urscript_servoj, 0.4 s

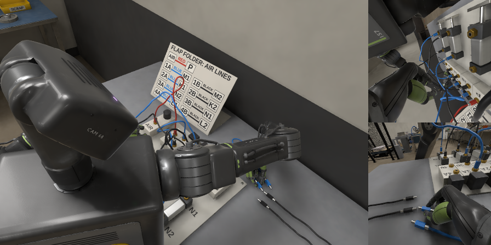R joints 49 74 -91 52 -60 104 68, 169 -560 5, -66 -7 -74, -10 99 0, 1, tips 15 35 124, 16 56 125, 7 44 72, -10 40 63, -21 39 57. L joints 51 19 -60 97 -63 65 39, 358 -131 189, 15 -93 -34, 99 16 1, 11, tips 15 -28 124, 15 -66 125, 6 -43 74, -10 -40 66, -21 -39 60. Torso joints 461. Base. Camera -228 -118 826, 68 -19 -71, -22 -97 6
servoj([0.8559, 1.2868, -1.5836, 0.9048, -1.0459, 1.8166, 1.1839]) # right
rq_move(254) # right
set_thumb([0.015, 0.035, 0.124]) # right
set_index([0.016, 0.056, 0.125]) # right
set_middle([0.007, 0.044, 0.072]) # right
set_ring([-0.010, 0.040, 0.063]) # right
set_little([-0.021, 0.039, 0.057]) # right
servoj([0.8849, 0.3367, -1.0470, 1.6863, -1.1027, 1.1363, 0.6737]) # left
rq_move(225) # left
set_thumb([0.015, -0.028, 0.124]) # left
set_index([0.015, -0.066, 0.125]) # left
set_middle([0.006, -0.043, 0.074]) # left
set_ring([-0.010, -0.040, 0.066]) # left
set_little([-0.021, -0.039, 0.060]) # left
set_torso([0.461])
set_base([0.000, 0.000, 0.0000])

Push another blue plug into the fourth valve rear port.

set_thumb([0.019, 0.066, 0.109]) # right
set_index([0.022, 0.027, 0.109]) # right
set_middle([0.007, 0.044, 0.067]) # right
set_ring([-0.009, 0.040, 0.058]) # right
set_little([-0.020, 0.040, 0.054]) # right
set_index([0.015, -0.065, 0.125]) # left
set_middle([0.006, -0.044, 0.074]) # left
set_base([0.000, 0.000, 0.0004])
